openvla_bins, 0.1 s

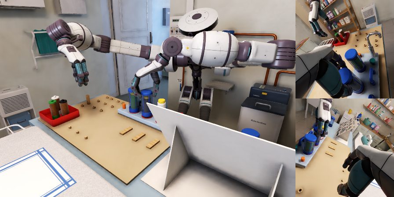R -324 -88 877, 2 92 38, 63 28 -72, 55, tips 21 21 153, 30 96 155, 6 95 155. L -6 -24 884, 2 92 38, 100 0 -5, 50, tips 23 -21 153, 31 -93 155, 6 -90 154. Base. Camera 479, -2 -92 -38

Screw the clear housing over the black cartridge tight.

128 128 128 128 128 128 117 128 128 128 128 128 128 128 128 128 128 128 128 128 128 128 111 128 130 128 128 128 128 128 128 128 128 128 128
